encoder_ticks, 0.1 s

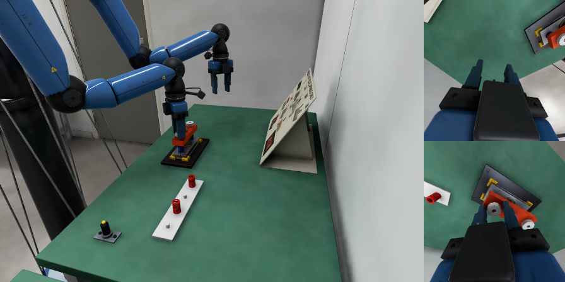R joints -45 8 90 0 -98 -163, 369 73 111, 0 0 -100, -47 88 0, 39. L joints 15 16 94 0 -110 -75, 511 331 191, 0 0 -100, -86 -51 0, 50. Torso joints 815. Base. Camera 556 -762 512, -7 88 -46, 100 7 -3
1537,2142,3072,2049,930,191,39,2218,2228,3121,2049,797,1199,50,815,0,0,2048

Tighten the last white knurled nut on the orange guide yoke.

1538,2142,3071,2049,931,187,39,2218,2228,3121,2049,798,1199,50,815,0,0,2048
